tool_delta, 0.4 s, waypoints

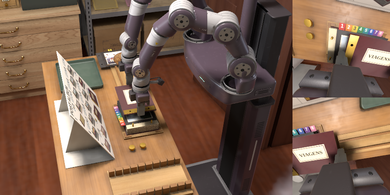R -57 1192 1577, 0 100 1, -26 -1 97, 0. L -3 1189 1370, 1 100 -1, -26 1 97, 0. Base. Camera 2129, 1 63 78, 100 -2 0

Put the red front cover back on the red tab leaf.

R502450499501500499500 L503454499499500499503 B500500500
